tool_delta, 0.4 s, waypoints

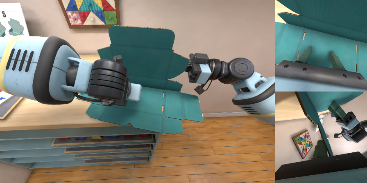R 106 206 332, -98 0 21, -21 0 -98, 0. L -34 313 283, 12 82 56, 98 0 -21, 60. Base. Head -3 46. Camera 1181, 0 72 70, 100 0 0

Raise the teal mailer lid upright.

R504462500501500500500 L498500505500499500500 B500500500
